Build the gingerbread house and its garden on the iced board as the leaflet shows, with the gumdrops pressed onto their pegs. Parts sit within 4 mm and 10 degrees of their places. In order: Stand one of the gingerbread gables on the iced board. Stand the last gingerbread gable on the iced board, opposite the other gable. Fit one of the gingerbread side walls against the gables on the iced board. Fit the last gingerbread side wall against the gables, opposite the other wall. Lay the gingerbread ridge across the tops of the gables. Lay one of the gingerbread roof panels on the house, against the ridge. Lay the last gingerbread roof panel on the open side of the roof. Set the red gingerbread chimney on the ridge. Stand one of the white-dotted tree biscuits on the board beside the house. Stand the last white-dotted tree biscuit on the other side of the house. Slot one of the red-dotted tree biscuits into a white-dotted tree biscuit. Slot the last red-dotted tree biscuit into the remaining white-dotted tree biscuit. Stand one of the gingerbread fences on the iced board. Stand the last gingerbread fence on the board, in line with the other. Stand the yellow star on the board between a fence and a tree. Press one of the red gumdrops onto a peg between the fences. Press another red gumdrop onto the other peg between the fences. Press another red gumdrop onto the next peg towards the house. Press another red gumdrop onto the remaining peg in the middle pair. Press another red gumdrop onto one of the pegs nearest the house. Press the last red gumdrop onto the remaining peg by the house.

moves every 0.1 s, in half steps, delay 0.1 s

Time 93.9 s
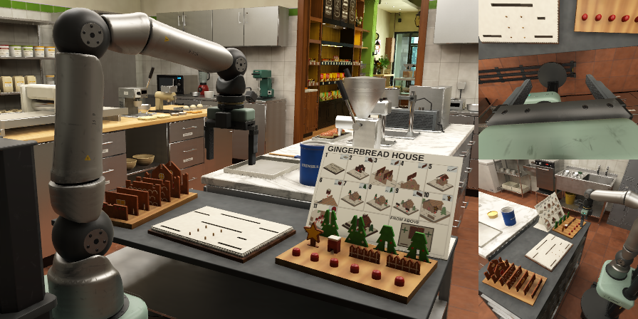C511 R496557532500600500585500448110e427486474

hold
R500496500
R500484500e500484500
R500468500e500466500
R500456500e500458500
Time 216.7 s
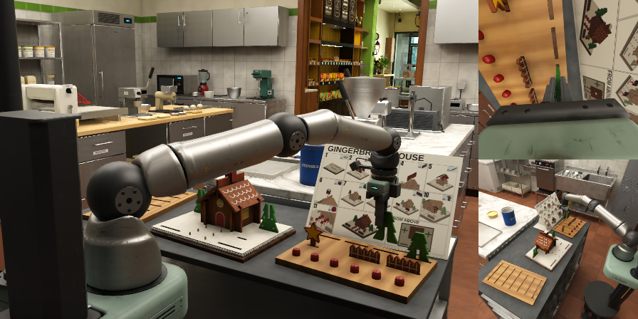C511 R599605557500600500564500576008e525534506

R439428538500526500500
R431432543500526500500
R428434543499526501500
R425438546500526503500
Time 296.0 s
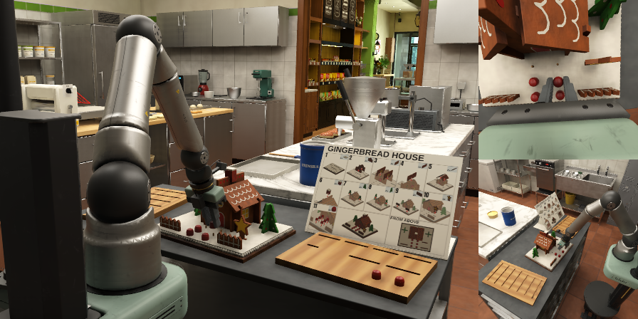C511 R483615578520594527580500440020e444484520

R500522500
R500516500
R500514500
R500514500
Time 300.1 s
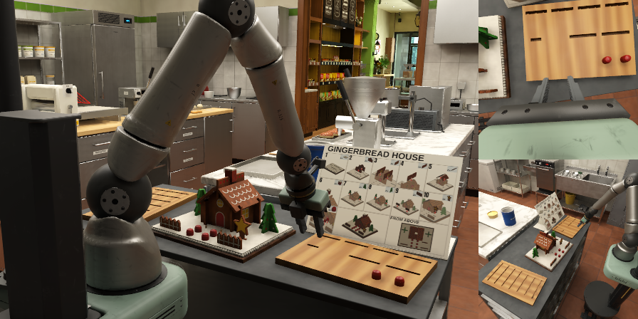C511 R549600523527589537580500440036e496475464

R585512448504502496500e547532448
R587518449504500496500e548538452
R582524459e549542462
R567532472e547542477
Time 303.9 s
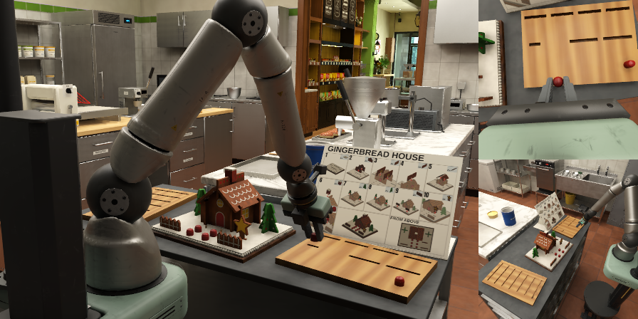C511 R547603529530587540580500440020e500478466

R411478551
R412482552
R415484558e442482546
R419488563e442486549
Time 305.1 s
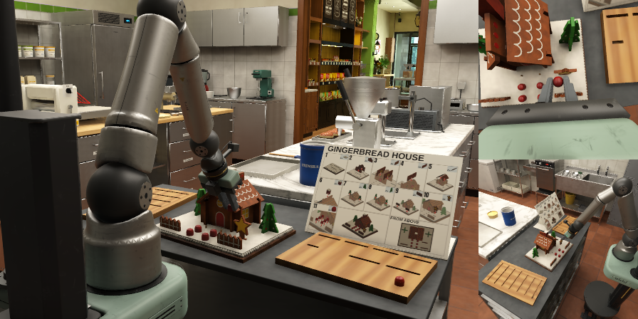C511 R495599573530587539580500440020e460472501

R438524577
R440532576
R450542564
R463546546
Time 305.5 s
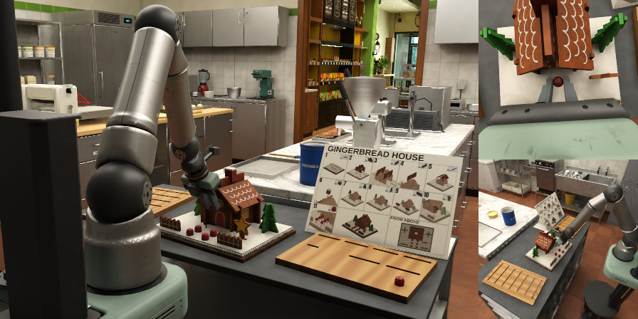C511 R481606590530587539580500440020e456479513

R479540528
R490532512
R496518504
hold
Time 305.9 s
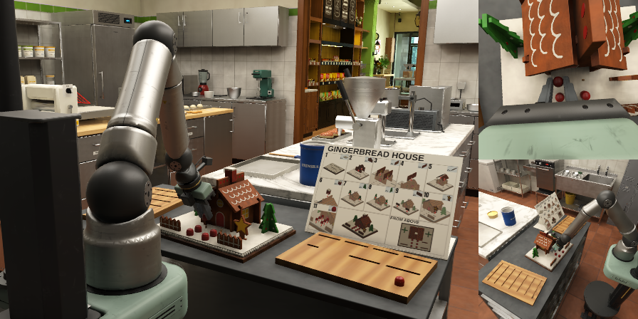C511 R477614595530587540580500440020e453487523

R500500500
hold
R500502500
R501512499
R500522500
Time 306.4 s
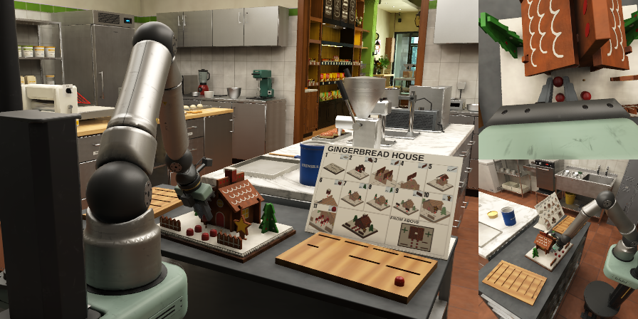C511 R477615595530587540580500440020e453487523

R500524500
R500518500
R500514500
R500512500
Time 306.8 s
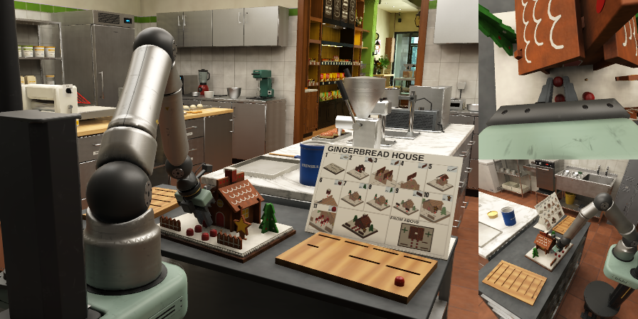C511 R477619595530587540580500440020e452490526

R500512500
R500514500
R500516500
hold
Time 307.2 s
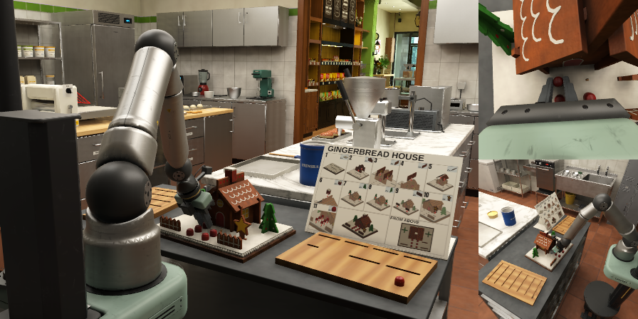C511 R477621595531586540580500440020e453491527

R500514500
hold
hold
R500506500
R500498500e487498498
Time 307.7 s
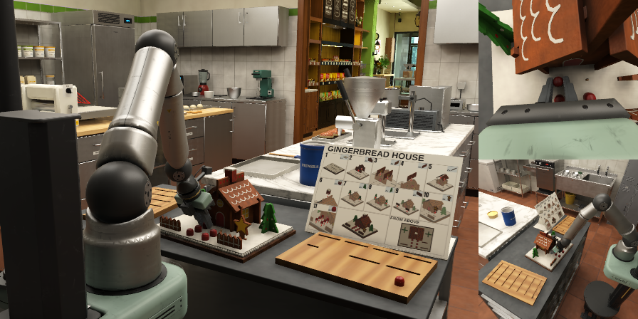C511 R477621595531586540580500440020e453491527

R500496500
hold
hold
R500496500500500500512
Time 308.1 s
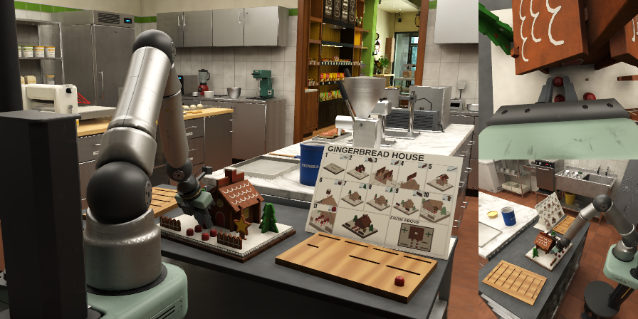C511 R477621595530587540580500440020e451491527

hold
hold
hold
R497494497
R493476487
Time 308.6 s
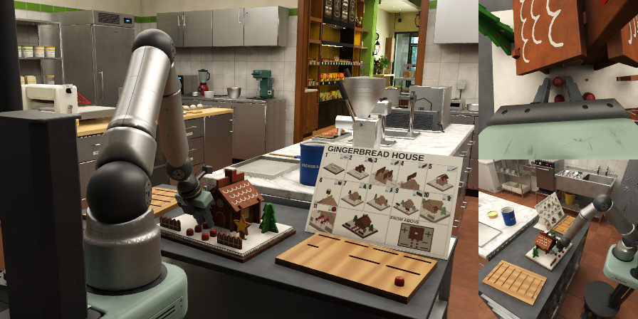C511 R477620595530587540580500440032e451491527

R494462476
R503456465
R517456454500500500504
R536460442
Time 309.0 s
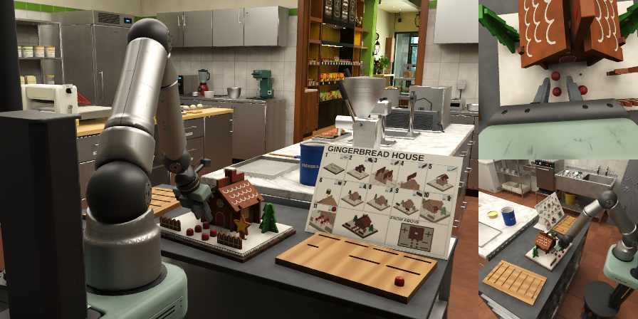C511 R476613590530587540580500440032e450484520

R552466435
R564476434
R571484433
R576488432
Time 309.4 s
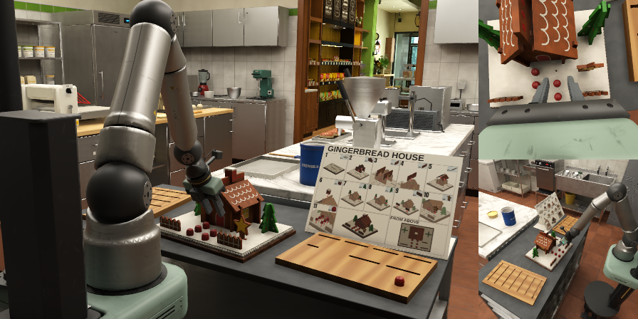C511 R487605576530587540580500440036e456476509

R579492432
R581496435
R583500436
R583502436
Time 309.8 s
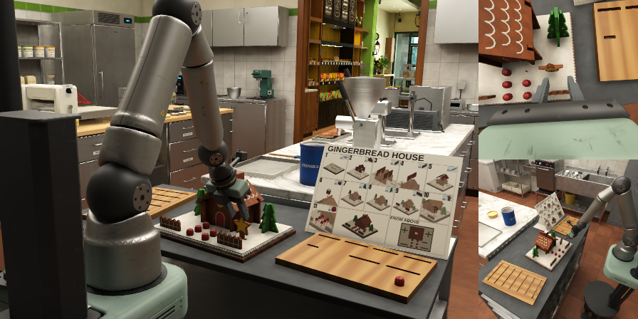C511 R505603561530587540580500440036e470473497

R584502438
R585504439
R585504439
R584504438
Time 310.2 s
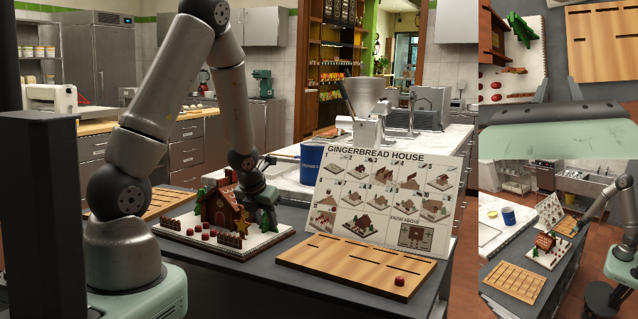C511 R523603547530587540580500440036e485473485

R584504438
R584506438
R584506438
R585504439
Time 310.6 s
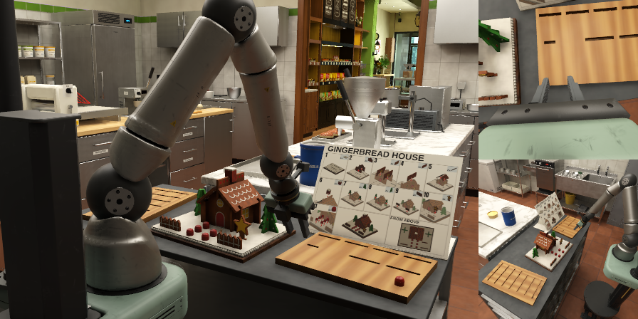C511 R542604533530587540580500440036e497476471

R585504439
R584504438
R584504438
R584506438
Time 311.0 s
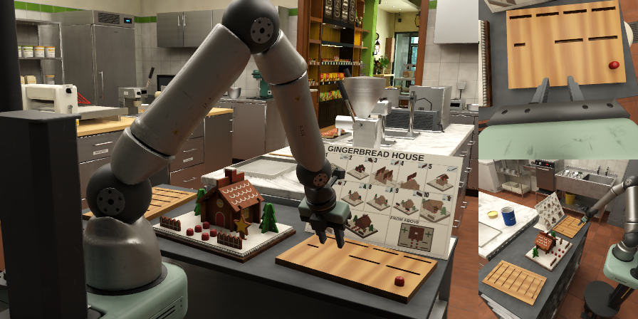C511 R561605519530587540580500440036e506482458

R584506440
R585508442e531534463
R581512446e532536470
R569518460e532538476
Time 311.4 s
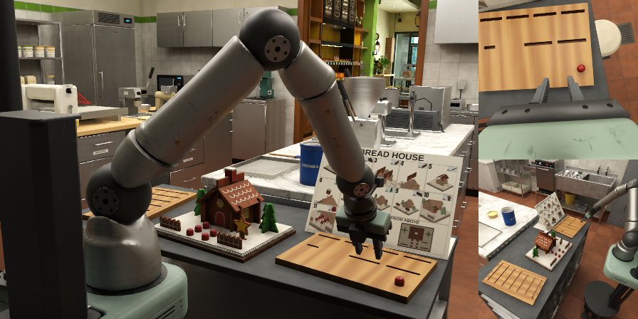C511 R580607506530587540580500440036e513489447

R552520473e527534485
R530516488e519522496
R513510499
hold
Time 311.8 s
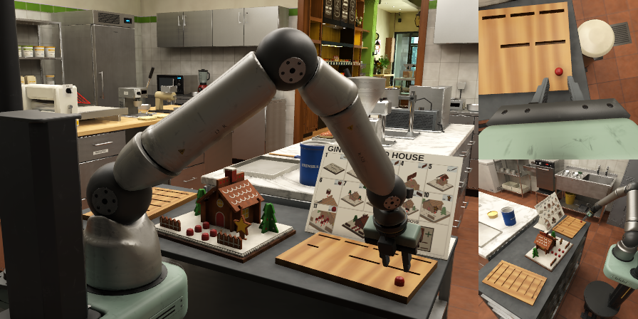C511 R592611499530587540580500440036e519496444

hold
hold
R505518509
R514536517
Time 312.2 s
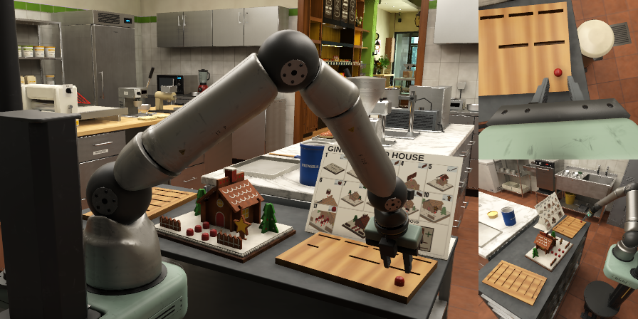C511 R592611499530587540580500440036e519496444

R516542520
R511538517
R508528512
R505518509
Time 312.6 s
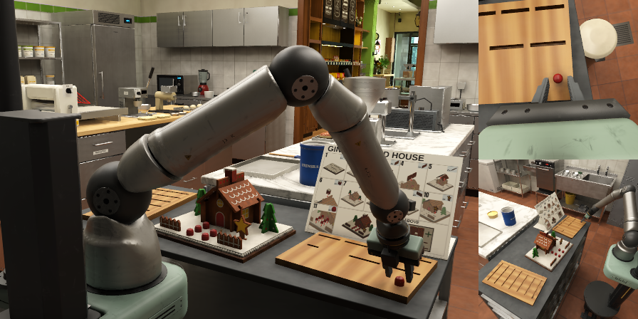C511 R595620503530587540580500440036e525503447

R504508504
hold
hold
R500500500500500500464
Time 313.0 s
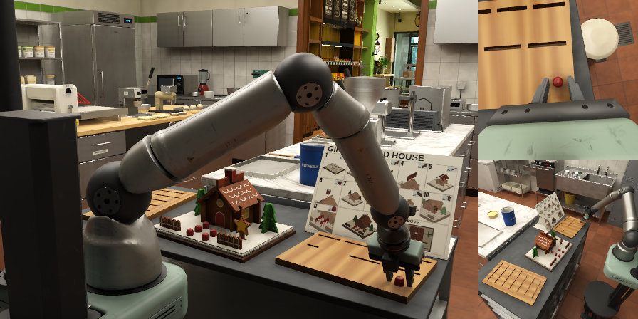C511 R596622504530587540580500440036e526505448

hold
hold
hold
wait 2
R496482501
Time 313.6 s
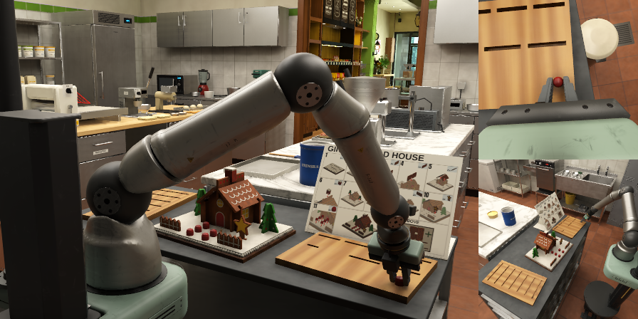C511 R596622504530587540580500440020e526505448

R491464503
R476456509
R457458518
R434460529
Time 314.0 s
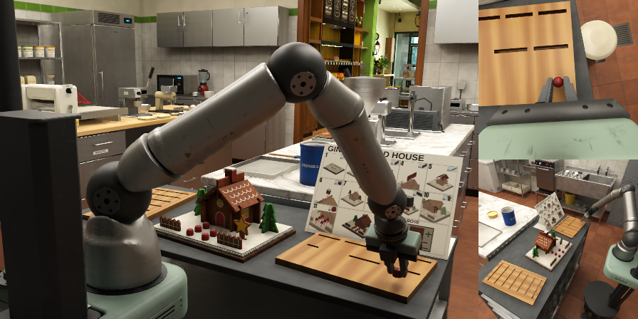C511 R594616505530587540580500440020e523500448

R415464536
R405472539
R404478541
R402482542
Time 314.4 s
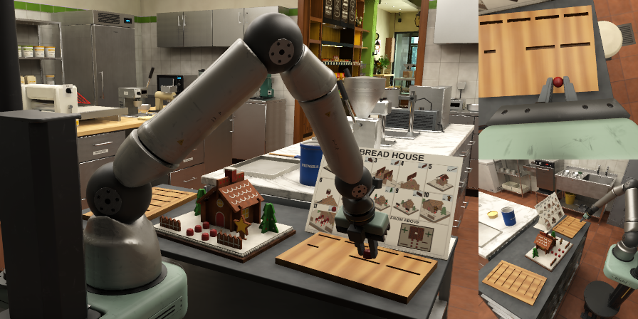C511 R576608513530587540580500440020e513488453

R402484542
R404486546
R406486549
R408486554
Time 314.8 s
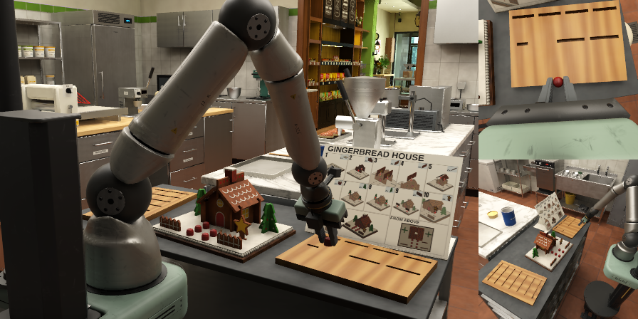C511 R554604523530587540580500440020e502479461

R410486559
R414486564
R416486565
R419486568
